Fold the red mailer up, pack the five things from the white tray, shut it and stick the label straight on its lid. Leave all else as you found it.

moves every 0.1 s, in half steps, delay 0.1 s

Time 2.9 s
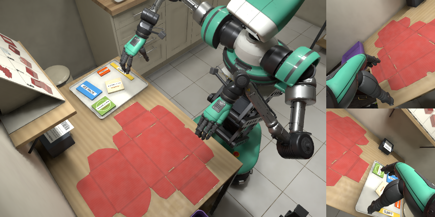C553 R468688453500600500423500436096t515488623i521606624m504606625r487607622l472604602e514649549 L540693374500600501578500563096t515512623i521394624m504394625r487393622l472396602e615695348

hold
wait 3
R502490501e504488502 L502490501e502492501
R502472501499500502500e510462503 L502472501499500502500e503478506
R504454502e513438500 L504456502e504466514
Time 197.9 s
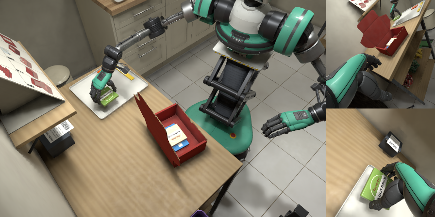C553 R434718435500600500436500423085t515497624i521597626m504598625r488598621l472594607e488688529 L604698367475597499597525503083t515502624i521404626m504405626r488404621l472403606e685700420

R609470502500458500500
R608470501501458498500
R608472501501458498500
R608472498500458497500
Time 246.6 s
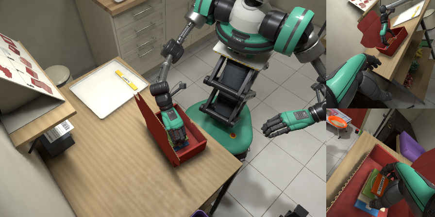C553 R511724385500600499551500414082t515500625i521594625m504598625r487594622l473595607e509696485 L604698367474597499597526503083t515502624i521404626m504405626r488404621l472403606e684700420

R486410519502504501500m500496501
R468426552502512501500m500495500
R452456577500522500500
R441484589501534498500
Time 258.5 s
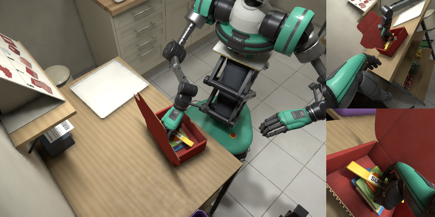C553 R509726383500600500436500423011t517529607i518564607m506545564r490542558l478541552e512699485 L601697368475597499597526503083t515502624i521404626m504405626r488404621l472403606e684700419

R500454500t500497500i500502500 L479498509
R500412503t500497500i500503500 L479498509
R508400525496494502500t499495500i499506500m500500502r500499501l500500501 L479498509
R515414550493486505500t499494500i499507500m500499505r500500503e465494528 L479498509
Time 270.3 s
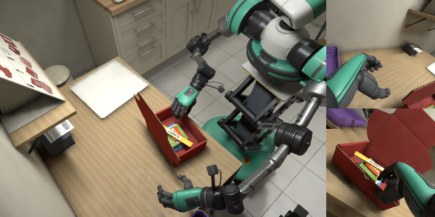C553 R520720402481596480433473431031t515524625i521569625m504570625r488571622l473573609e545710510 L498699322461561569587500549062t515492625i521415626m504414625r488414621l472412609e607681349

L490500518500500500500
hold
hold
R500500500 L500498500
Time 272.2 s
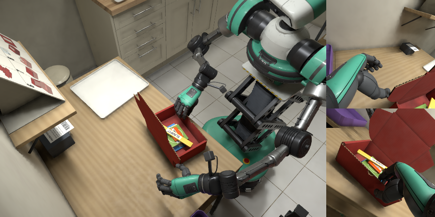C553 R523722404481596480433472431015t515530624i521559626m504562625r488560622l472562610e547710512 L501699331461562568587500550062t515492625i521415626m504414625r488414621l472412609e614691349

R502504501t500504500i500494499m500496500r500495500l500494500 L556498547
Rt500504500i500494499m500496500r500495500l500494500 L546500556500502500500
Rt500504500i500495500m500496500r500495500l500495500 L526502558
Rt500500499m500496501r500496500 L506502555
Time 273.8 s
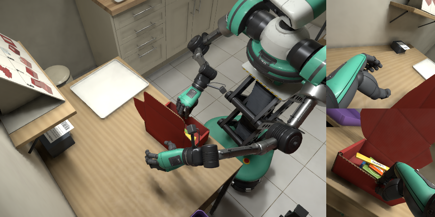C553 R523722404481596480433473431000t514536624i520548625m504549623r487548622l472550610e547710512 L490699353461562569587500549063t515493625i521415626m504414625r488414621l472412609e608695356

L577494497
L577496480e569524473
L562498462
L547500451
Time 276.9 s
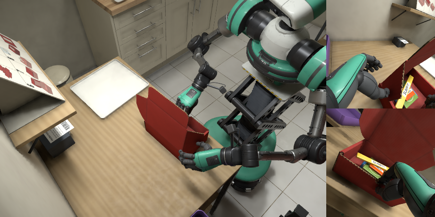C553 R523722404481596480433473431000t514536624i520548625m504549623r487548622l471550609e547711512 L520699352461561568587500550061t513491624i521415626m504414625r488414621l472412609e636706350

hold
Lt504503500
hold
L499498504
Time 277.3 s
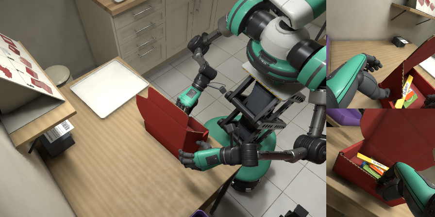C553 R523722404481596480433473431000t514536624i520548625m504549623r487548622l472550609e547711512 L520699353461561569587500550062t515492624i521415626m504414625r488414621l472412609e636706350

L488500515
L478500526t503502500
L473500529t503502500
Rm501497498l500499500 L470498525
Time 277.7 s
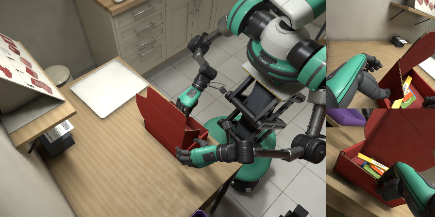C553 R523722404481596480433473431000t514536624i520549625m504549623r487548622l472549609e547711512 L516700357461561569587500549063t515493624i521415626m504414625r488414621l472412609e632706351

L466494518t503501500
L461494510
Rt502527488i499482491l501499500 L456494499
L453496494t502499501
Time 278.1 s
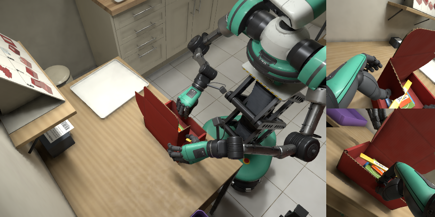C553 R523722404481596480433473431000t514537624i520550625m505549622r487546621l472548609e547711512 L509699359461561569587500549065t516494624i521415626m504414625r488414621l472412609e627705352

L453498488
L455500484t501496501
R502498501500498500500t500526488i498480490m500497499r500499500 L462502482t500496500
L470504483t500495500
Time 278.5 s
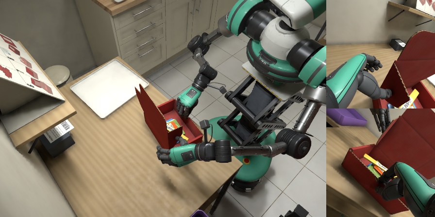C553 R523722404481596480433473431000t516537624i521551626m505548622r488544620l473547609e547711512 L498699356462561569587500549065t516494625i521415626m504414625r488414621l472412609e615700354

L482502490
hold
hold
hold
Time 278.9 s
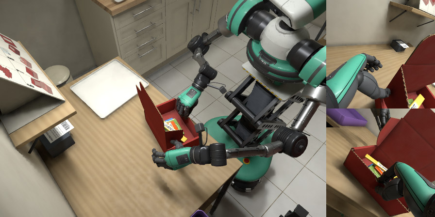C553 R523722404481596480433473431000t516537624i521551626m505548622r488544620l473547609e547711512 L496699355461561569587500549062t515492625i521415626m504414625r488414621l472412609e613698354

Lt501498500
L502500501t501498499
R500502500t498525489i498478490m500499500 L510500501
R500506500 L521500501
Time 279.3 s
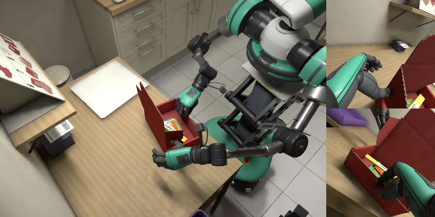C553 R523723404481596480433473431000t516537624i521551626m505548622r488544620l473547609e547711512 L497699355461562569587500549060t514490624i521415626m504414625r488414621l472412609e614699354

R502506501 L525500502t502501500
R502508501 L526500505
L525500509t502503501
Ri498478489m500499499 L524498510t502504501
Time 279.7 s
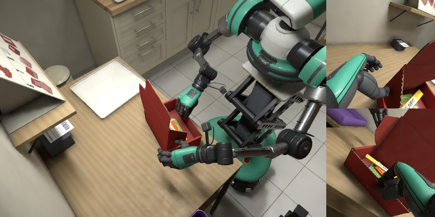C553 R523723404481596480433472431000t515537624i520551626m505548623r488544620l473547609e547711512 L501699355461562568587500550059t515488624i521415626m504414625r488414621l472412609e618701354

L514498507t501505501
Lt501504500
Rt497525489i497479490 Lt501504500
L500500500
L499500504
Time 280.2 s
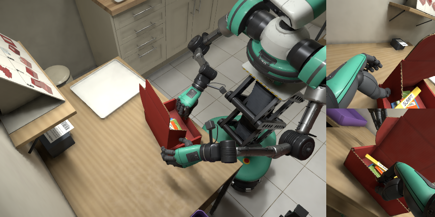C553 R523723404481596480433472431000t516537624i522551626m504548622r488544620l473547609e547711512 L504699356461562568587500550062t516492625i521415626m504414625r488414621l472412609e621702353

Ri497478488 L497502516
L493504527
L486502529
L478498526t500501500
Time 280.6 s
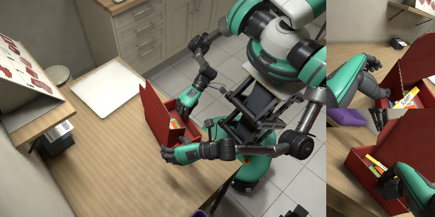C553 R523723404481596480433472431000t516537624i521552626m504548622r488544620l473547609e547711512 L503699360461561568587500550064t516493625i521415626m504414625r488414621l472412609e620703354

L474498525
L472498520t501499500
Rt496524490i497477489 L467498516
L466498511
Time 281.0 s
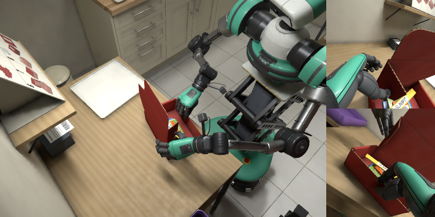C553 R523723404481596480433472431000t516538624i521552626m504548622r488544620l473547609e547711512 L497699365461561569587500549064t515494624i521415626m504414625r488414621l472412609e615702357

L476498507t501498500
hold
hold
Lt501497500
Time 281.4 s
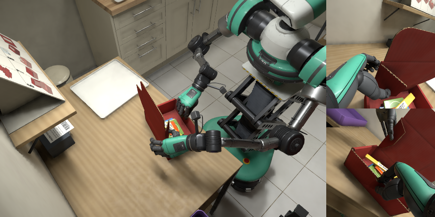C553 R523723404481596480433472431000t515537624i521552626m504549622r488544620l473547609e547711512 L494699366461562569587500549064t515494624i521415626m504414625r488414621l472412609e612701358

Lt501499500i500501500m500503500r500503500l500503500
L501500503i500507500m500508500r500509500l500509500
L502500505t501500500i500511500m500512500r500512500l500512500
L504500508i500511500m500512500r500512500l500512500
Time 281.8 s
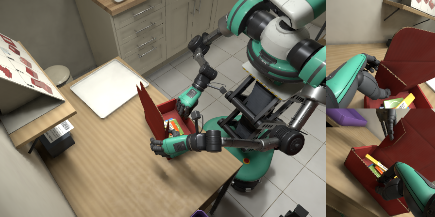C553 R523723404481596480433472431000t515537624i521552626m504549622r488544620l473547609e547711512 L494699366461562568587500549061t515493624i521417626m504418625r488417621l473416609e613701358

Ri497476488 L503498510i500512500m500512500r500511500l500512500
L501498509i500514500m500512500r500511500l500512500
L502500507i500514499m500513499r500511500l500512500
L502500505t501495500i500502499m500500499r500505500l500504500
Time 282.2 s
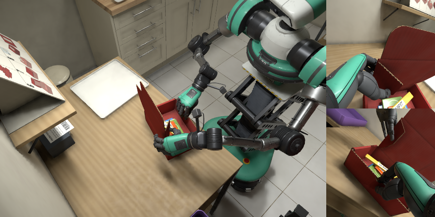C553 R523723404481596480433472431000t515537624i521552626m504548622r488544620l473547609e547711512 L495698368461561568587500550043t515494624i521435626m504436626r488434621l472434609e613702358

Lt501490500i500499499m500497499
Ll500498500
Rt495523490 L498500499t501489500i500504500m500503500r500504500l500503500
Lm500504500r500505500l500504500
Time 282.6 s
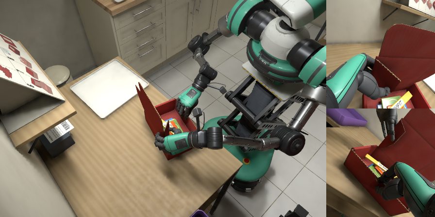C553 R523723404481596480433472431000t515537624i521552626m504549622r488544620l473547609e547711512 L495698369461561568587500549036t515487624i521437625m504435624r488438621l472437609e614702358

Lt500492499i500505499m500505500l500505500
Lt500491499i500506499m500505500r500501499l500505500
Lt501490499i500506499m500505500r500502499
Lt501490499i500507499m500504500l501503500
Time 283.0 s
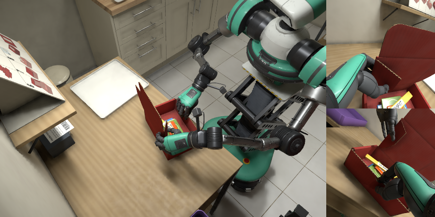C553 R523723404481596480433472431000t515537624i521552626m504548622r488544620l473547609e547711512 L495698369461562568587500550025t515481624i521441625m504441625r488441622l472442609e614702358

Ri497475487m500499500 Lt501489498i500508498m500505499r500501500l501504500
Lt501489498i500508498m500506498l500504500
Lt501489498i499508498m500507498l500504500
Lt501489498i499508498m500506499r500501500l501502499
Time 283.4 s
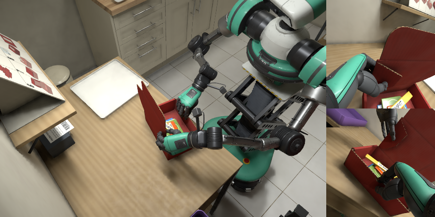C553 R523723404481596480433472431000t515537624i521552626m504549623r488544620l473547609e547711512 L495698368461562568587500550010t516473623i521448624m504446624r488442621l472447610e613702358

Lt501489498i499508498m501506499l501502499
Lt500489497i500509497m501507498l501502499
Lt500490498i500508498m500506498l500501500
Lt500496499i500502499m500501499l500499500
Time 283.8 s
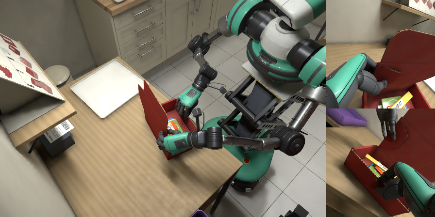C553 R523723404481596480433472431000t515537624i521551626m504549623r488544620l473547609e547711512 L495698368461562568587500550004t516470623i521452624m504450625r488443621l472450609e613702358

Lt500500499i500498500m500498500r500499500
Lt500501499i500497499r500498500l500498500
Lt500502500i500497500m500497500r500497500l500497500
Lt501502500i500498500m500497500r500497500l500497500
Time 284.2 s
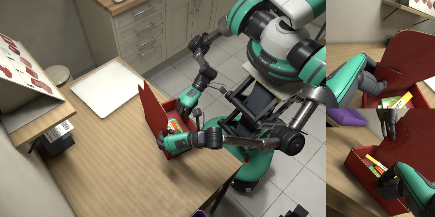C553 R523723404481596480433472431000t515537624i521552626m504549623r488544620l473547609e547711512 L495698368461561568587500550008t515472623i521449624m504448625r488442621l472448609e614702358

Lt501504500i499494500m499493500r500494500l500494500
Lt500511501i500482500m500485500r500490500l500486501
Lt500518501i500474500m500484500r500487501l500479501
Lt500523500i500475500m500484500r500484501l499480501
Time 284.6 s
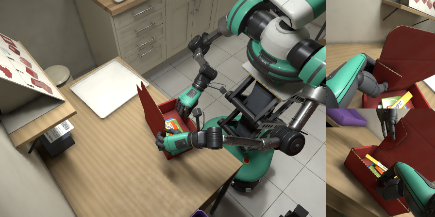C553 R523723404481596480433472431000t515537624i521552626m504549623r488544620l473547609e547711512 L495698369461561568587500550030t515481624i521436625m504436625r488433621l472437610e614702358

Lt501523498i500484500m500482500r500487501l499481500
Lt501517497r500489500l501488499
Lt503510498m500492500l502493499
L502500494t502503500l501497499
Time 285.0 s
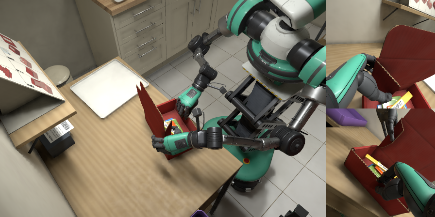C553 R523723404481596480433472431000t515537624i521552626m504549623r488544620l473547609e547711512 L495698369461562568587500550074t515506623i521415625m504417625r488418622l471415610e614702358

L504502489t501498501
L504504482t502495501r500499500
L508506477t501493501
L520502467t499493501
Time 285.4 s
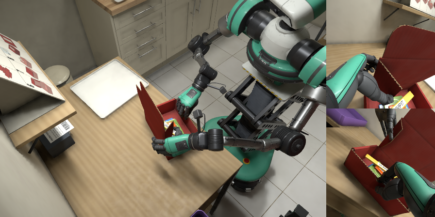C553 R523723404481596480433472431000t515537624i521552626m504549623r488544620l473547609e547711512 L496699366461562568587500550076t518506623i521415625m504415625r488414622l472412609e615702357

L534500457t498493501
L536498447t498495501
L531500441t499496501
L518500460t499496500
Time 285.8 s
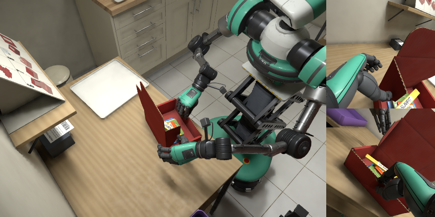C553 R523723404481596480433472431000t515537624i521552626m504549623r488544620l473547609e547711512 L502699356461561568587500550069t516498624i521415625m504415625r488414622l472412609e620702353

Lt499496500
Lt499496500
Lt500497500
hold
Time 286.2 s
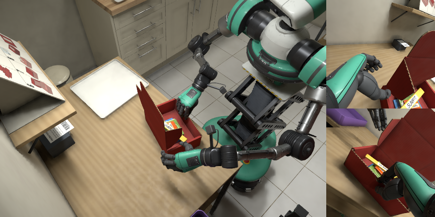C553 R523723404481596480433472431000t515537624i521552626m504549623r488544620l473547609e547711512 L504699352461561568587500550064t515494624i521415625m504415625r488414622l472412609e620701353

R500506500t497518493i498479490 L503500499498500499500t500497500i500503500m500502500r500502500l500503500
R500502500t498507498i499492497m500499500 L520492492490500499500t500493500i500509500m500508500r500508500l500509500
R500498500t500499500i500501500m500501500 L541486485480500497500t500488500i500513500m500512500r500512500l500513500
R500492500t500499500r500502500l500502500 L553486495474502495500t500488500i500511500m500512500r500512500l500510500
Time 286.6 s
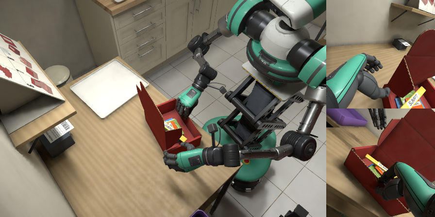C553 R523722404481596480433473431000t516536624i521552626m504549623r488544620l473547609e547711512 L508698350461567563587503550048t515486624i521423625m504422625r488421622l472421609e624701350

R500482500t500499500i500502500m500503500r500503500l500503500e491490497 L556492515472502495500t500491500i500504500m500505500r500506500e550498477
R500460500t500499500i500502500m500503500r500503500l500503500e482486490 L553498529472502495500t500497500i500503500m500503500r500504500l500502500
R496440505t500496500i500506500m500507501r499507501l500505500 L553502536472504495500t500498500
R475446529493502491500t499490499i500511499m500512501r499519502l499518501 L551504537472504495500t500497499m500502500
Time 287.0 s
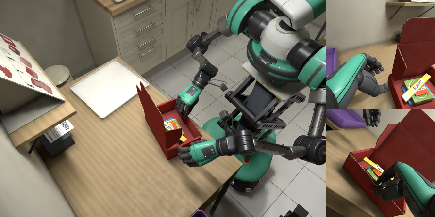C553 R523715404481596480434472431007t516532625i521556626m504553623r488548620l473551609e544708510 L520698354464580548588511547034t515478624i521429625m504429625r488429622l472427609e635701346

R447464560486506480500t499485499i500516499m500515501r499522502l499520501 L548506538474502495500t500499500m500501500
R432476580481508474500t500483500i500515500m500517502r500521500l500518500 L543508547474502495500t500497500
R430476586480508474500t500483500i500518500m500518501r501518500l500518500 L534508554472504495500t501492499i500503500m500502500
R430478586480508474500t500487500i500515500m500516501r501513500l500515500 L520512558472504495500t500501500i500500501m500500501
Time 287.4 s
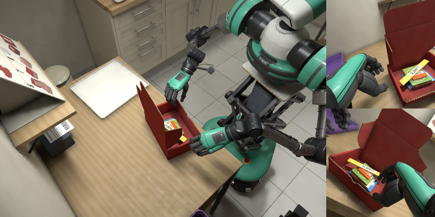C553 R512709417494595470427475436040t515516624i521572626m504571625r487572622l472573610e544704522 L529699362467588533588517544030t515476624i521430625m504430625r488429622l472427609e641702345

R429480583480508474500t500494500m500512500r500511500l501510499 L505516559472502495500m500499500
R425480580478508473500l501506499 L495516562474502495500i500498500m500499500
R421480574478508473500 L492516565474502495500
R411482549480508474500i500501500 L492516565472502495500
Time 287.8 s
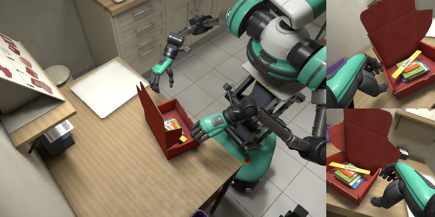C553 R497704434511589455419481444063t515508624i521585625m504585625r487585622l473587609e549696540 L530703374470594514590523538032t515477624i521430625m504430625r488429622l472427609e638703347

R399486522480508474500r500501500 L493518563472502495500
R392492500478508473500 L493520561474502495500
R392496488478508473500 L492524559478502496500
R397496481478508473500 L494538547486502497500
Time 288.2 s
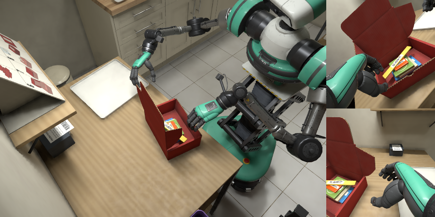C553 R475701438525576440413490451063t515508624i521585625m504586625r487586622l473588609e544696535 L529707388473596495591527532032t515477624i521429625m504430625r488429622l472427609e628705351

R401494474480508474500 L498550531
R415492451486506480500 L501552515
R437488427491504488500 L501546504e518508502
R480490411 L501542498e518504498
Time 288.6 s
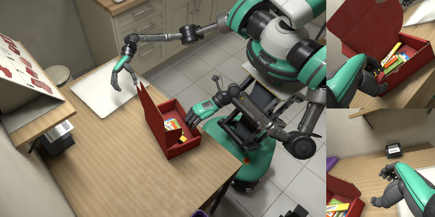C553 R455698430535562430410499456063t515508624i521586625m504586625r487586622l473588609e533694515 L529717394474596491591527530032t515477624i521429625m504430625r488429622l472427609e627708356

R520496407 L501536498
R526500437 L501522503
R513496475 L501506503
R503498497500502500500
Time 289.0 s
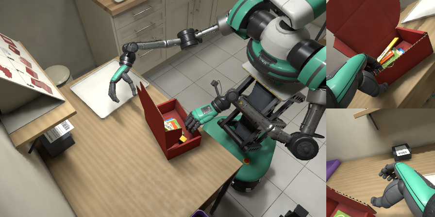C553 R456697414534562429410500456063t515508624i521586625m504586625r487586622l473588609e530692503 L529723393474596491591528530032t515477624i521429625m504430625r488429622l472427609e630709356

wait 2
R500500500
hold
L500498500t500496500i500504500m500505500r500506500l500505500
R504500501 L499496497500498500500
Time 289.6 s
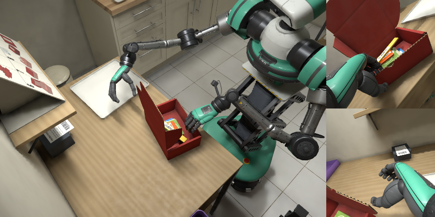C553 R456697414534561429410500457063t515508624i521586625m504586625r487586622l473588609e530692503 L529723393474596491591527530032t515477624i521429625m504430625r488430622l472427609e630709356

L499494497t500496500i500504500m500505500r500506500l500505500
R504502501 L498492499t500497500i500504500m500505500r500506500l500505500
R504502501 L498494499t500497500i500504500m500505500r500506500l500505500
R506502502 L499496497500498500500t500497500i500505500m500505500r500506499l500505500
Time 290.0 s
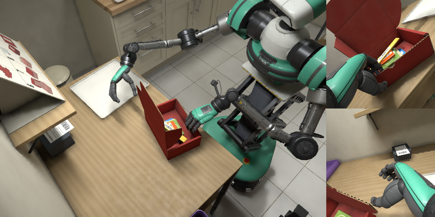C553 R457698414534561429410500457063t515508624i521586625m504586625r487586622l473588609e531693504 L528722393474596491591527531022t515473624i521434625m504436625r488437622l472433609e629709356

Lt500496500i500505500m500505500r500506499l501505500
R504500501 Lt500496500i500505500m500505500r500506500l501505500
R504500501 Lt500496500i500505500m500505500l500505500
R506502502 Lt500496500i500505500m500505500r500504500l500505500
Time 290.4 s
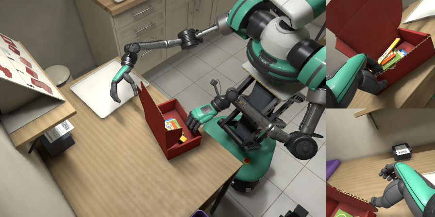C553 R458698414534561429410500457063t515508624i521586625m504586625r487586622l473588609e531694505 L528722393474596491591527532012t515468624i521440625m504442626r488445621l473440609e629709356

Lt500496500i500505500m500506500l500505500
Lt500496500i500505500l500504500
Lt500496500i500505500
Lt500496499i500502499m500502499r500503500l500504500
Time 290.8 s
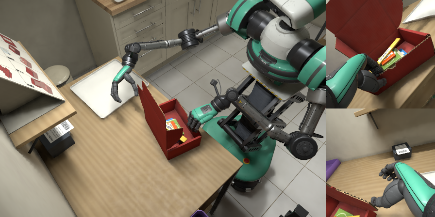C553 R458698415534561429410500457063t515508624i521586625m504586625r487586622l473588609e532694505 L528722393474596491591527532001t515464624i521447626m504449626r488449621l472446609e629709356

Lt501485494i499508496m501505497r500504500l500505500
Lt503474488i499513493m501508495
Lt503471486i499515493m501509495r501505498
R504498499 L500504500r501505497l502502499
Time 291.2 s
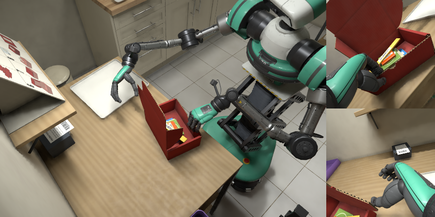C553 R458698415534561429410500457063t515508624i521586625m504586625r487586622l473588609e532694505 L528722393474596491591527532000t516462624i521449625m504450625r487451622l472450610e629709356

R506498500 L499510502r501505497
R511500504 L501510503r501504498
R518500509 Ll500501500
R528500512
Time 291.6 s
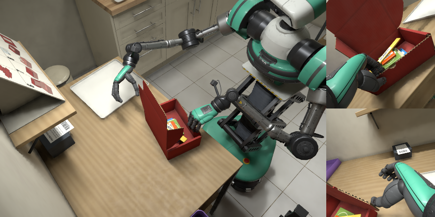C553 R460698415534561429410500457063t515508624i521586625m504586625r487586622l473588609e532695506 L528722393474596491591528532000t517462624i526449625m505450625r487451621l473451609e630709356

R538500513
R542502508 Li494515493l501502499
R539502503 L499510502
R536502494t501497500
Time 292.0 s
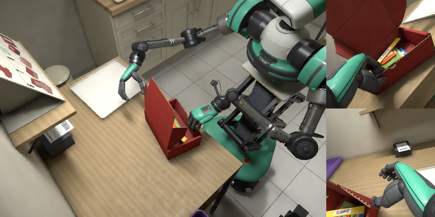C553 R469699417534561429410500457060t514511624i521586625m504586625r487586622l473588609e537699514 L528722393474596491591528532000t516461623i521449625m505450625r488451622l472451609e630709356

R534502487t502495500e507504517
R532502482e505502510 Li502514494m500508496l503502499
R529500478t504494500
R525498471500500500500t504493500
